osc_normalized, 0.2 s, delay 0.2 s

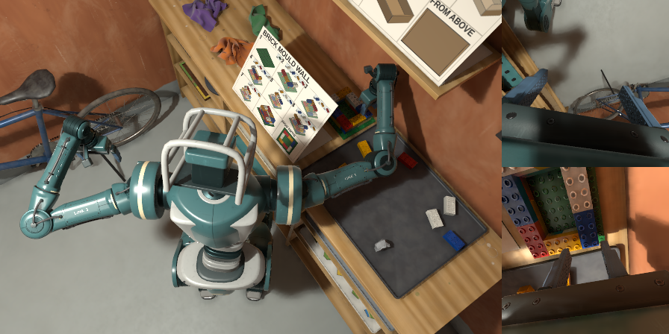R 456 -532 88, 0 -2 -100, 57 -82 1, 46. L 200 423 118, 0 0 -100, 0 100 0, 110. Base. Camera -377 -117 1320, 42 2 -91, 4 -100 0

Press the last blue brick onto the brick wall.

[-0.257, -0.138, -0.002, -0.003, 0.008, 0.012, 0.17, 0.000, 0.000, 0.000, 0.000, 0.000, 0.000, -1.00, 0.000, 0.000, 0.000]
